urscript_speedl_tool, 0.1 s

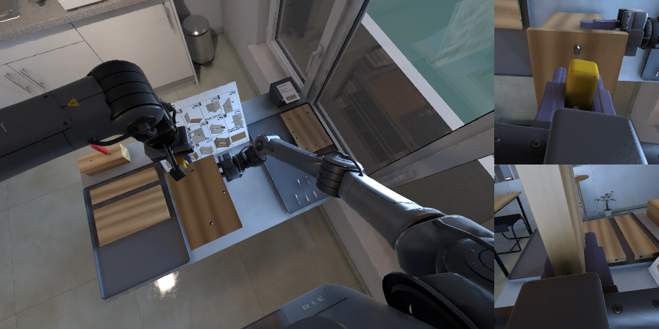R -159 752 212, -92 -1 -40, -40 0 92, 20. L -175 535 201, 0 100 1, 96 0 27, 26. Base. Camera 959, 0 94 33, 100 0 0

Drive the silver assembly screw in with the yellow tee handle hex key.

speedl(in_tool([0.000, 0.000, 0.000, 0.00, 0.00, 0.00]), a=5) # right
rq_move(254) # right
speedl(in_tool([-0.002, -0.002, -0.009, 0.00, 0.00, 0.00]), a=5) # left
rq_move(255) # left
set_base([0.000, 0.000, 0.00])
